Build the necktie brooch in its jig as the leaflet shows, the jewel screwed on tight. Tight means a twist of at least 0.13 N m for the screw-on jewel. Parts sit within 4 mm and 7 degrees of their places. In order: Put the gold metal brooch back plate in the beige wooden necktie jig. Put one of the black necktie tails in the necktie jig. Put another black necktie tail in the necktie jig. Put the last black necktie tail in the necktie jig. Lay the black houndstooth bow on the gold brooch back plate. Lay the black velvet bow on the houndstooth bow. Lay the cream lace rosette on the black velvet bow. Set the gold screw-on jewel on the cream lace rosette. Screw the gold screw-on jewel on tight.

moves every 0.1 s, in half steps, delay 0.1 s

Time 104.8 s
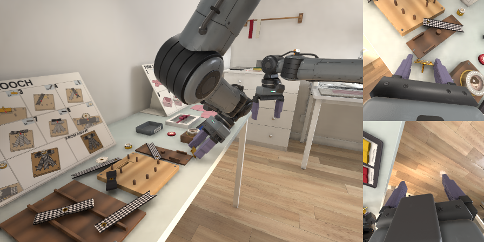C520 R593573452500600500599500517094e653518384 L514585402431571483476500597051e508511341

L500500500500500500496
hold
L500500500500500500496
hold
L500500500500500500496
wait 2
L500488500
L500474500
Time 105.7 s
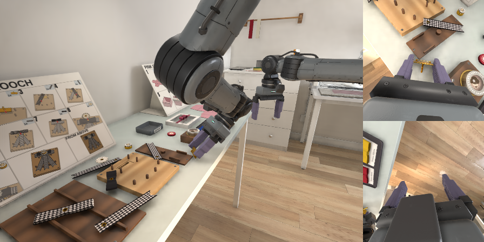C520 R593573452500600500599500517094e653518384 L514585402431571483476500597049e508511341

L496460495505500499500
L491456492513500498500
L477468489521498496500
L466482487529498494500
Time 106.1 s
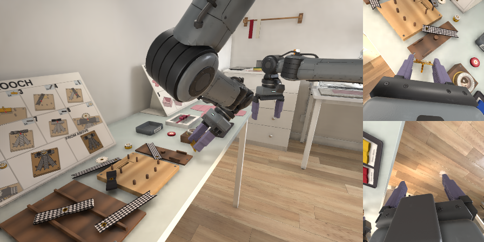C520 R593573452500600500599500517094e653518384 L513576401433573488476494597049e502507335

L461490484534498494500
L461492484534498494500
L461494484532496493500
L461494484532496493500
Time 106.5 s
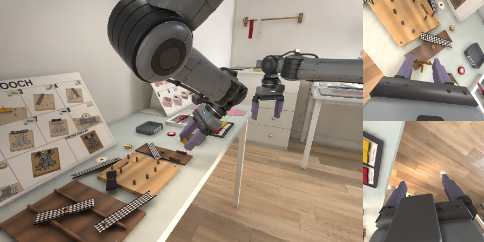C520 R593573452500600500599500517094e653518384 L504574398436577505473472592049e490494327

L462494485534494494500
L465494484534494494500
L464496482532492493500
L462498478530490492500e466436519
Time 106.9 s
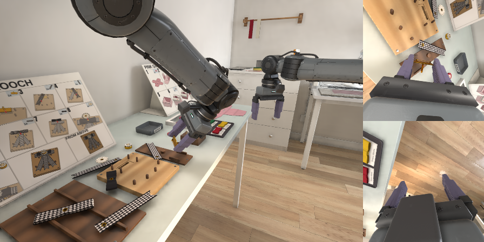C520 R593573452500600500599500517094e653518384 L496573395440577522467451581049e478477329

L462500473527486493500e481460505
L463500472526482495500
L467498481526478495500
L474498485524476495500
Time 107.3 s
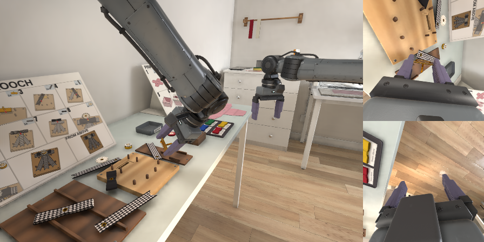C520 R593573452500600500599500517094e653518384 L488573389441574531455438564049e475470329

L480500486522476494500
L483500485521476491500
L485500486521476491500
L484500488521476491500
